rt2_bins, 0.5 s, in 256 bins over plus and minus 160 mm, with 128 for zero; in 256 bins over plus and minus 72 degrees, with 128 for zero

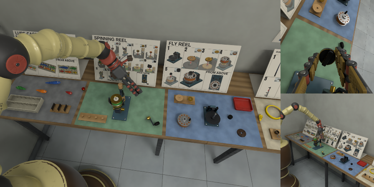R 465 -517 174, -32 -50 -80, -92 -4 39, 40. Base. Camera -58 -470 932, 54 -7 -84, -17 -99 -2

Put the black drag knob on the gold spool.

0 96 207 169 162 112 138 196 128 128 128
